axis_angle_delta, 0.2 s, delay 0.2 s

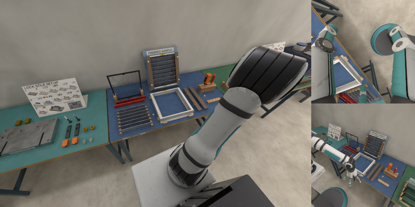R 220 -466 316, 0 0 -100, 0 100 0, 158, tips 0 -90 147, 85 -28 147, 53 73 147, -53 73 147, -85 -28 147. Base. Camera 7 157 922, 59 -26 -76, -40 -92 0

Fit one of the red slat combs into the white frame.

position: 0.3 -0.1 -0.1
base: 5.6 -4.4 -1.1
